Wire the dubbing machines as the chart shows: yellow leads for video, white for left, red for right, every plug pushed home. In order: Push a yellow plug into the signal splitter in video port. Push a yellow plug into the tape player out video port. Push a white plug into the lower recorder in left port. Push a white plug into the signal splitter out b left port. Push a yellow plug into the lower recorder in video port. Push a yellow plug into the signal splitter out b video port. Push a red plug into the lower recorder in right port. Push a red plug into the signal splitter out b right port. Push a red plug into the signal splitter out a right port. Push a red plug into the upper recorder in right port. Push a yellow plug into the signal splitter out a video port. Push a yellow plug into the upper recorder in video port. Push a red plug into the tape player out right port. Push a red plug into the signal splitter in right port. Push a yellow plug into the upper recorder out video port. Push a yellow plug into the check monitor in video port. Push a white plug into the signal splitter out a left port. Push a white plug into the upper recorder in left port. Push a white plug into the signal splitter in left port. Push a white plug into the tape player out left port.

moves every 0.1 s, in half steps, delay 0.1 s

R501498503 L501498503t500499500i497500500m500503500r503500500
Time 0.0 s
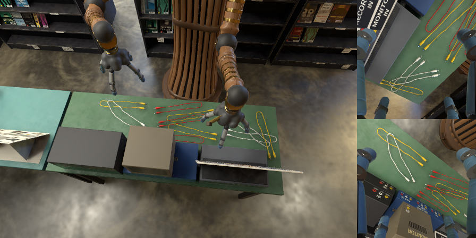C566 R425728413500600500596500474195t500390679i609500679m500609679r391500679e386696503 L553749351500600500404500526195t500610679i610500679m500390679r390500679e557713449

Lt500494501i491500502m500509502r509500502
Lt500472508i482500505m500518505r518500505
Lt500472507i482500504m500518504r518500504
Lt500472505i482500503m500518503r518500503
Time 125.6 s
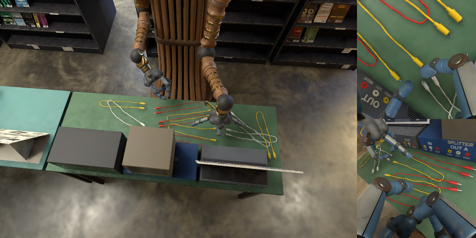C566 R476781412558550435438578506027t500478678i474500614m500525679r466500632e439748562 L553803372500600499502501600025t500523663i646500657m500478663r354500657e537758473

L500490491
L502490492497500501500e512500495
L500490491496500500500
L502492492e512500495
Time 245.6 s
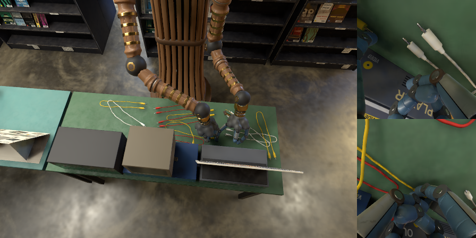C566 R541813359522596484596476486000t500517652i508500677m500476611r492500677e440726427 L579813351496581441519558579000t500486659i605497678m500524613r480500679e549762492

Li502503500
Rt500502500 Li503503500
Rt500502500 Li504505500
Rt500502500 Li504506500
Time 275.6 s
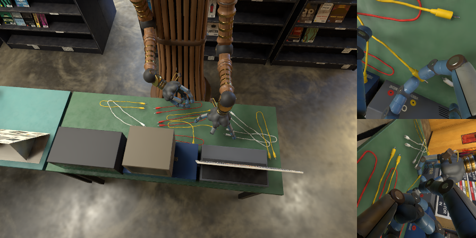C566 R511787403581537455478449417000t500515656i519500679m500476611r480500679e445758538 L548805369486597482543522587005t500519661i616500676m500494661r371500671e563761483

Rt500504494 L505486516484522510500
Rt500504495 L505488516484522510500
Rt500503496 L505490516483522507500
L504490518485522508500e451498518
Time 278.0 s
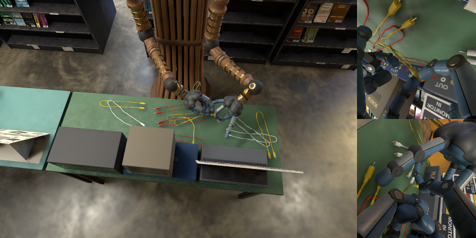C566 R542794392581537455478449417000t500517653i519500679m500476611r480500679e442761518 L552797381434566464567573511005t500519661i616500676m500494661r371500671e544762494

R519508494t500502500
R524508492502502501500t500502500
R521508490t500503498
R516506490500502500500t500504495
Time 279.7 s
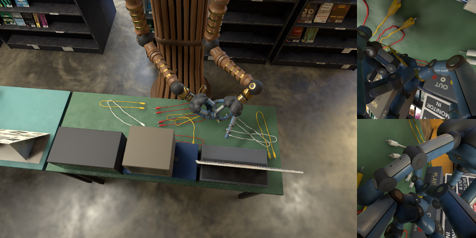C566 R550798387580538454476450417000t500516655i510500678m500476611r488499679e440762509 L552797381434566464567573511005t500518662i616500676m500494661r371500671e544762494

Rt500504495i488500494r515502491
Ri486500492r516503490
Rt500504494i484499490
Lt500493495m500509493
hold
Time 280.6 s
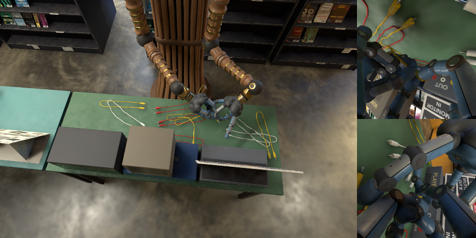C566 R550798387580538454476450417000t500517652i510500678m500476611r489500679e440762509 L552797381434566464567573511005t500518662i616500676m500494661r371500671e544762494

L504502497t500503500m501498500
L507496499t500503500m500497500
L511490501t500506500i505500498m500492500r497500498
L521482504i517500491m500485501r491500493
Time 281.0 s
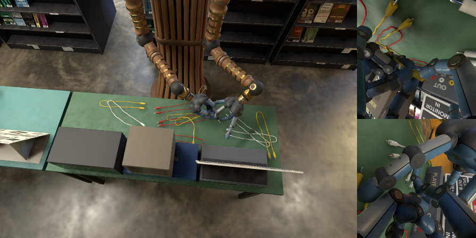C566 R550798387580538454476450417000t500517652i510501678m500475611r489500679e440762509 L553797380434566464567573511010t500521662i616500676m500491661r371500671e546762494

L528476507t500502501i520500488m500488502r488500490
L533472510t500499501i518500488r488500490
L532472512t500497501i513500490r491500493
L519482507i509500493r495500496
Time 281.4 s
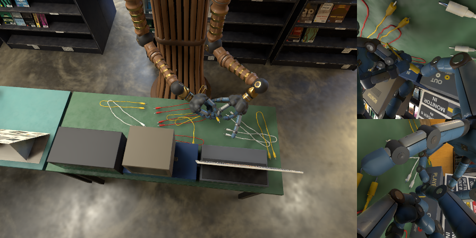C566 R550798387580538454476450417000t500517652i510501678m500476611r489500679e440762509 L559793381434566464567573511027t500525663i635500666m500478662r360500662e549762493

L504492504i506500495r498500498
Lr499500499
L497498501i502500498
hold
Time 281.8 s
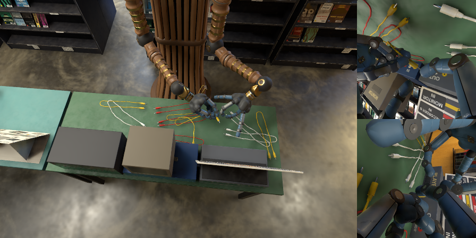C566 R550798387580538454476450417000t500517652i510501678m500476611r489500679e440762509 L562791382434566464567573511025t500523663i645500658m500478663r355500658e551762493

hold
L509496500498502499500
L517494497497504501500
L522492496499506502500
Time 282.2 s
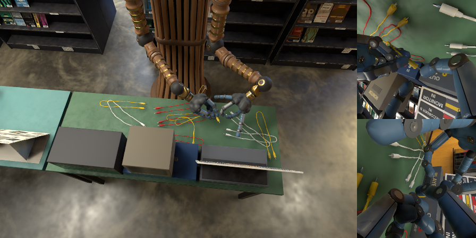C566 R550798387580538454476450417000t500517652i510501678m500476611r489500679e440762509 L563791382434566464568573510025t500523663i646500657m500478663r354500658e552762492

L525490495499508502500
R501498503501504507500 L529490492496508503500
R502498501501510516500 L530490490496508503500
R504496497500512522500 L530488488498510504500
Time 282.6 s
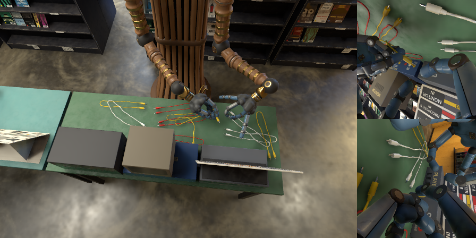C566 R550798387579540453476449417000t500517652i510501678m500476611r489500679e440762509 L568789380431564467567574505025t500523663i646500657m500478663r354500658e562761490

R505494494500514527500 L531488487498510504500
R505498489501516530500 L533488483496510503500
R506498487501516530500 L531486482496510503500e568484480
R506496483499516529500 L531484482496510503500
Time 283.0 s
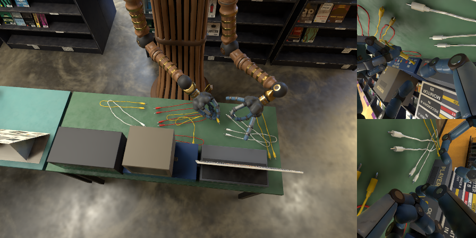C566 R551798385565554446478445419000t500517652i510501678m500476611r489500679e441762505 L576787377427562472565576499025t500523663i646500657m500478663r354500658e575759485

R505496480500516527500 L530484484496512503500
R506498479502516528500 L526484479496512503500
R510498476501516530500 L521484475496512503500
R509498473501516530500e519474395 L519486471496510503500
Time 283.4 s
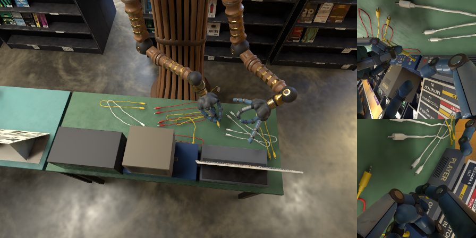C566 R552798380545566439481441422000t500517652i510501678m500476611r489500679e441760490 L582784372423560478563577491025t500523663i646500657m500478663r354500658e589755480

R509498473502516528500 L514486471498510504500
R509504469502516528500 L510488471498508504500
R513510466502516528500 L507488472497508501500
R513520457502516528500 L505490476497506501500
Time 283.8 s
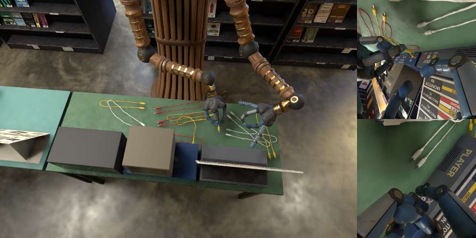C566 R554800373522573435484437424000t500517652i510501678m500475611r489500679e447754470 L586781365420558483560579485025t500523663i646500657m500478663r354500658e599749472

R513530451502516528500 L504492479497506501500
R512530450501514525500 L503492481497504501500
R508522453500512522500 L502492483497504501500
R501512458502506514500 L500492487
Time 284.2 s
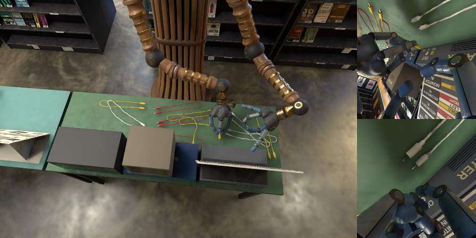C566 R557806362498575434489434425000t500517652i510501678m500476611r489500679e463742452 L587780360419557487558579481025t500523663i646500657m500478663r354500658e604745466

R497502465 L499492488499502502500
R496500482
R496498496
hold
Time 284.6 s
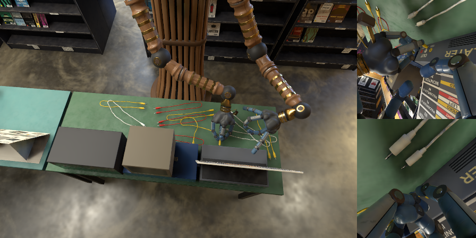C566 R557808354491575435491434425000t500517652i510501678m500476611r489500679e471736447 L587779357418556488557580479025t500523663i646500657m500478663r354500658e606742463

hold
R498498499
R496496496 L499498502
R496494496
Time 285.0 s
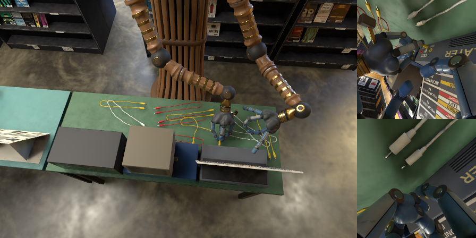C566 R557808354492575435491434425000t500517652i510501678m500476611r489500679e471736447 L587779357418556488557580479025t500523663i646500657m500478663r354500658e605743463

R496496496
R497496496
R498496495
R498496495
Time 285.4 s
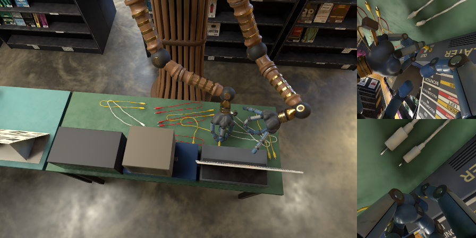C566 R556808352492575435491434425000t500517652i510501678m500476611r489500679e470735446 L587779357418556488557580479025t500523663i646500657m500478663r354500658e605743463

R497498496
hold
R498496499
hold
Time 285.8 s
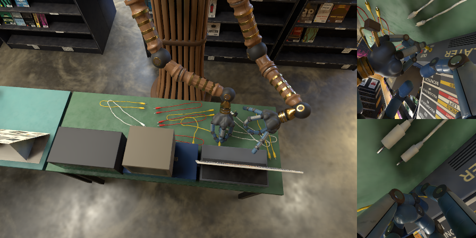C566 R556808351492575435491434425000t500517652i510500678m500476611r489500679e471735446 L588779357418556488557580479025t500523663i646500657m500478663r354500658e605743463

hold
hold
R497498496
R496498494
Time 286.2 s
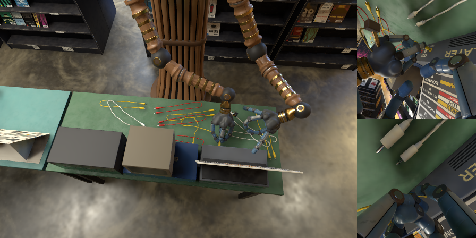C566 R556807351492575435491434425000t500517652i510500678m500476611r489499679e471735446 L587779357418556488557580479025t500523663i646500657m500478663r354500658e606743463

R495498493
R495498493
R495498493
R493498492
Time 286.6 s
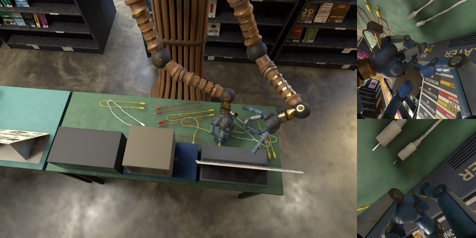C566 R556807350492575435491434425000t500517652i510499678m500475611r489498679e471734445 L588779357418556488557580479025t500523663i646500657m500478663r354500658e606743463

R491498491
R492496489
R494496490
R494496490
